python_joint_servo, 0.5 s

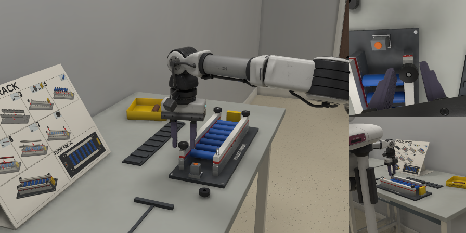R joints -56 110 89 99 71 88 -119, 745 39 905, 0 0 -100, 97 -24 0, 37. Torso joints 530. Base. Camera 812 1077 1354, -4 -94 -34, -100 4 -1
arm.servo_j([-0.974, 1.912, 1.558, 1.731, 1.232, 1.533, -2.080])
arm.gripper.move(0.037)
torso.move(0.530)
base.move(0.000, 0.000, 0.000)

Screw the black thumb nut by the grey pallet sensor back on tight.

arm.servo_j([-0.975, 1.931, 1.576, 1.729, 1.213, 1.513, -2.669])
arm.gripper.move(0.019)
